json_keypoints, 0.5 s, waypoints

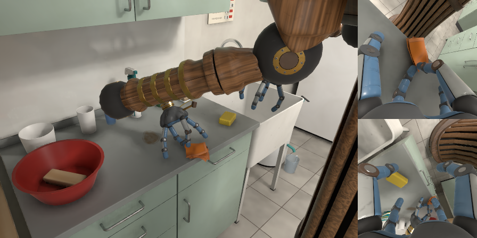R 412 -255 155, 10 21 -97, -35 92 16, 135, tips 0 -77 179, 78 0 179, 0 77 179, -77 0 179. L 499 119 30, -67 0 -74, -74 0 67, 0, tips 0 10 176, 116 0 177, 8 -7 174, -116 0 177. Camera -154 727 664, 66 -57 -49, -65 -76 1
{"right": {"points": [399.9, -280.1, 272.0, 439.3, -326.5, 142.7, 385.6, -183.4, 167.9], "thumb": [0.0, -77.3, 178.7], "index": [77.8, 0.2, 179.1], "middle": [0.3, 77.3, 179.2], "ring": [-76.9, -0.1, 179.1]}, "left": {"points": [580.4, 118.7, 118.9, 492.1, 118.9, 37.1, 506.8, 118.9, 23.6], "thumb": [0.0, 9.8, 175.9], "index": [115.7, -0.2, 177.2], "middle": [7.6, -7.4, 173.7], "ring": [-115.7, 0.2, 177.1]}}

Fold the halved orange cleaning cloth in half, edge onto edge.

{"right": {"points": [399.6, -279.9, 272.1, 439.0, -326.1, 142.9, 385.4, -183.2, 168.0], "thumb": [0.0, -76.9, 179.2], "index": [77.7, 0.1, 179.1], "middle": [0.2, 77.6, 179.0], "ring": [-77.0, -0.1, 179.0]}, "left": {"points": [634.0, 118.2, 118.9, 546.2, 118.5, 36.4, 561.0, 118.6, 23.1], "thumb": [0.0, -7.1, 164.2], "index": [115.6, -0.2, 177.2], "middle": [0.0, 15.1, 157.5], "ring": [-116.2, 0.2, 176.2]}}
